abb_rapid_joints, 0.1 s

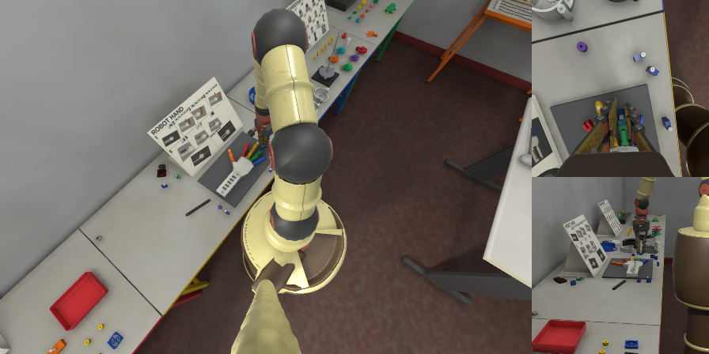R joints 41 19 44 96 0 21 56, 398 -314 66, 0 0 -100, -99 11 0, 14. Torso joints 255. Camera 14 141 974, 26 -31 -91, -77 -64 0
MoveAbsJ [40.5,18.5,43.8,96.2,0.1,21.0,55.9], vmax, fine, tool0;
g_MoveTo 14.0;
Set_torso [255.0];

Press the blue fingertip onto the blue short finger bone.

MoveAbsJ [41.8,15.8,45.5,99.9,0.0,18.3,65.2], vmax, fine, tool0;
g_MoveTo 0.0;
